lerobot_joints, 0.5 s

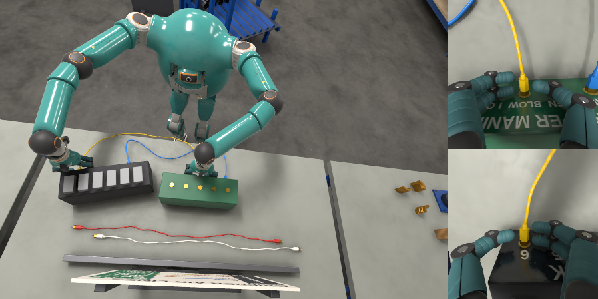R joints 113 48 -94 38 109 -86 -104, 673 -297 50, -2 -1 -100, -45 89 0, 25, tips 0 -22 130, 12 20 131, -12 20 131. L joints 119 54 -97 77 109 -79 -43, 586 169 50, -3 0 -100, -3 100 0, 25, tips 0 22 130, 12 -20 131, -12 -20 131. Torso joints 418. Base. Camera 899 176 924, -46 7 -88, -17 97 17
{"right_j1.pos": 112.7, "right_j2.pos": 47.8, "right_j3.pos": -94.4, "right_j4.pos": 38.2, "right_j5.pos": 109.0, "right_j6.pos": -86.1, "right_j7.pos": -103.8, "right_grip.pos": 19, "right_thumb_x.pos": 0.0, "right_thumb_y.pos": -21.5, "right_thumb_z.pos": 130.1, "right_index_x.pos": 11.5, "right_index_y.pos": 20.1, "right_index_z.pos": 130.9, "right_middle_x.pos": -11.5, "right_middle_y.pos": 20.1, "right_middle_z.pos": 130.7, "left_j1.pos": 119.3, "left_j2.pos": 53.6, "left_j3.pos": -97.4, "left_j4.pos": 76.8, "left_j5.pos": 109.5, "left_j6.pos": -78.9, "left_j7.pos": -43.5, "left_grip.pos": 20, "left_thumb_x.pos": 0.0, "left_thumb_y.pos": 21.7, "left_thumb_z.pos": 130.0, "left_index_x.pos": 11.5, "left_index_y.pos": -20.1, "left_index_z.pos": 130.6, "left_middle_x.pos": -11.5, "left_middle_y.pos": -20.3, "left_middle_z.pos": 130.6, "t1.pos": 417.6, "forward.pos": 0.0, "left.pos": 0.0, "turn_left.pos": 0.0}

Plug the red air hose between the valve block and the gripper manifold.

{"right_j1.pos": 115.5, "right_j2.pos": 53.7, "right_j3.pos": -95.0, "right_j4.pos": 47.0, "right_j5.pos": 109.5, "right_j6.pos": -87.0, "right_j7.pos": -83.8, "right_grip.pos": 18, "right_thumb_x.pos": 0.0, "right_thumb_y.pos": -21.3, "right_thumb_z.pos": 129.7, "right_index_x.pos": 11.5, "right_index_y.pos": 19.7, "right_index_z.pos": 130.8, "right_middle_x.pos": -11.5, "right_middle_y.pos": 19.5, "right_middle_z.pos": 130.8, "left_j1.pos": 122.7, "left_j2.pos": 57.4, "left_j3.pos": -97.1, "left_j4.pos": 83.0, "left_j5.pos": 110.8, "left_j6.pos": -80.5, "left_j7.pos": -28.9, "left_grip.pos": 18, "left_thumb_x.pos": 0.0, "left_thumb_y.pos": 20.8, "left_thumb_z.pos": 129.8, "left_index_x.pos": 11.5, "left_index_y.pos": -20.8, "left_index_z.pos": 130.4, "left_middle_x.pos": -11.5, "left_middle_y.pos": -19.7, "left_middle_z.pos": 130.4, "t1.pos": 417.1, "forward.pos": 0.2, "left.pos": 0.1, "turn_left.pos": 0.0}
